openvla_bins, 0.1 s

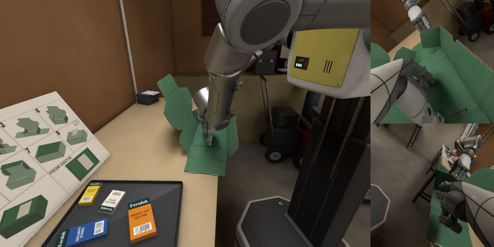R 238 -60 1033, 0 96 29, -29 28 -91, 0, tips 31 105 101, 27 150 110, 6 37 82, -11 34 77. L 109 63 776, 4 90 44, -12 44 -89, 67, tips 12 -9 135, 25 -92 135, 6 -93 136, -11 -93 132. Camera 1263, -4 -90 -43

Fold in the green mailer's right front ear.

138 129 124 128 134 131 0 128 128 128 129 128 128 128 128 128 128 128 128 128 128 128 128 128 128 175 128 128 128 128 128 128 128 128 128 128 128 128
